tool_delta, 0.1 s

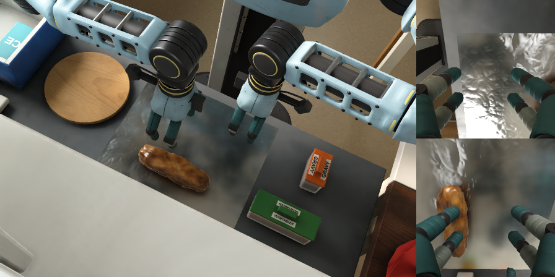R 13 756 397, 0 100 -1, 42 1 91, 61, tips 19 -39 131, 19 38 131, -19 38 131, -19 -38 131. L 164 766 419, 0 100 0, -43 0 -91, 59, tips 19 38 131, 19 -37 131, -19 -37 131, -19 38 131. Base. Camera 834, 9 90 43, 99 -11 0

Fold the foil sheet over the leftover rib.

R524547513498501500501t500500500i500500500m500500500r500500500 L491497519500500500501t500499500i500500500m500500500r500500500 B500500500
